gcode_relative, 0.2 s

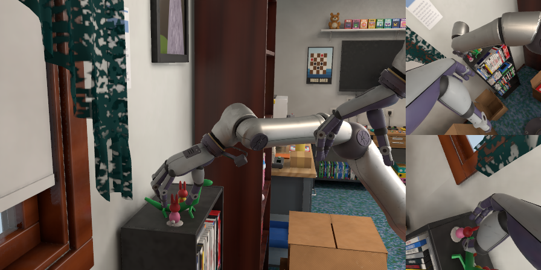R 683 -206 65, 22 -25 -94, 93 34 13, 49, tips 16 18 137, 25 84 138, 6 84 138, -15 85 134. L 319 -34 214, 0 0 -100, -88 48 0, 106, tips 17 12 136, 28 -115 137, 5 -116 138, -18 -116 134. Camera 663 749 404, -5 -98 -18, -100 5 0

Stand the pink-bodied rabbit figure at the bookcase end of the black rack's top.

T1 G91 G1 X4.0 Y-4.1 Z-14.5 A0.0 B0.0 C0.0 S49.6
